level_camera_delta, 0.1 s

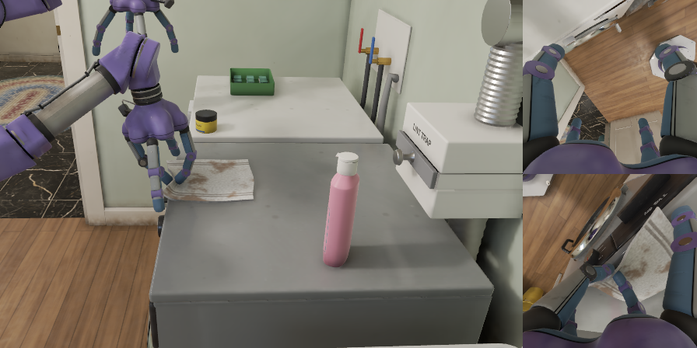R -186 509 961, 18 98 0, 98 -18 3, 2, tips 0 -1 177, 130 0 170, 0 21 178, -130 0 169. L -343 333 1412, -5 100 6, 39 7 -92, 195, tips 0 110 179, 110 0 179, 0 -110 179, -110 0 179. Camera 529, 2 46 89, 100 -3 0

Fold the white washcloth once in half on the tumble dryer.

R501492500500498504498t500509494i492500505m500483491r508500505 L500500500
